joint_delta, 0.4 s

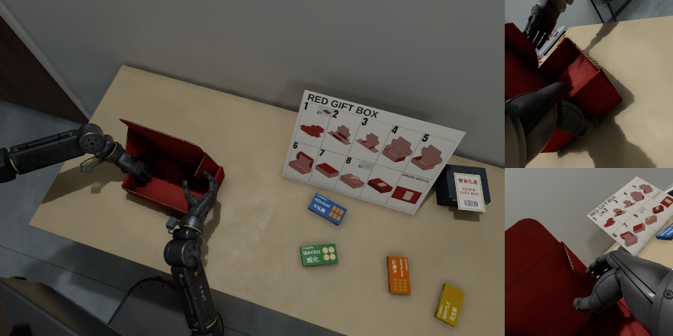R joints 8 11 -37 123 -25 -49 118, 508 8 156, 60 78 -18, 79 -61 0, 44, tips 13 11 104, 18 68 105, 3 67 105, -10 68 102, -23 70 92. L joints 52 60 -67 98 101 -58 -58, 465 218 12, 0 0 -100, -13 99 0, 4, tips 13 -31 103, 19 -47 102, 4 -48 103, -11 -48 102, -23 -50 92. Torso joints 663. Base. Camera 286 -288 1027, 34 19 -92, 48 -88 0

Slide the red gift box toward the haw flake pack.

R527491480480492487516499t500499500i500498500m500500500r500500500l500499500 L492493495488499505492496t504471485i499510496m500503499r500503499l500500500 T499 B500500500
